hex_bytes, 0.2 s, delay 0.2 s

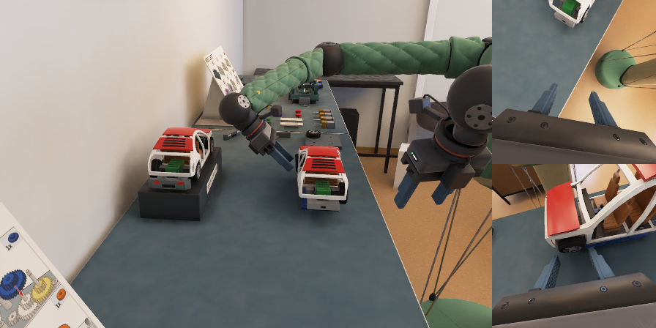R 120 429 1072, 71 70 -7, -10 0 -100, 55. L 292 311 620, -8 90 43, 98 0 20, 60. Camera 1336, 0 38 93, 100 -1 0

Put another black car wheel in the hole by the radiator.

8018008008007E97FEBA8800800800800800800755
